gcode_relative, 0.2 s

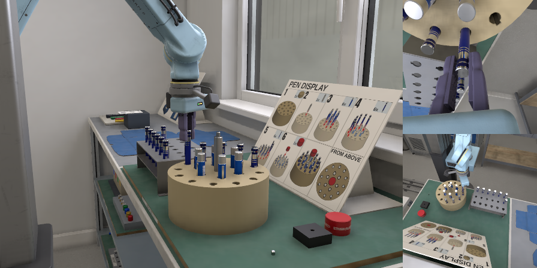R 168 -428 176, 0 0 -100, -51 86 0, 14. Camera -627 -163 350, 92 -35 -20, -36 -93 0

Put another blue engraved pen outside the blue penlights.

G91 G1 X0.4 Y-0.2 Z-5.6 A0.0 B0.0 C0.0 S8.9
